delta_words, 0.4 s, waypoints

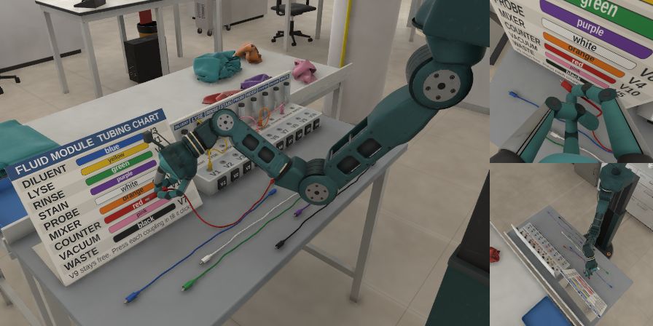R -216 601 806, -53 85 6, 61 33 72, 15, tips 0 30 107, 8 5 149, -7 4 149. Base. Camera 1625, 0 54 84, 100 0 0

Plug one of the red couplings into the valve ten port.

R right 42 up 30 away 87 tipaway 13 ccw 3 tipright 2 close 15t500499500i492497496m510495494 B500500500
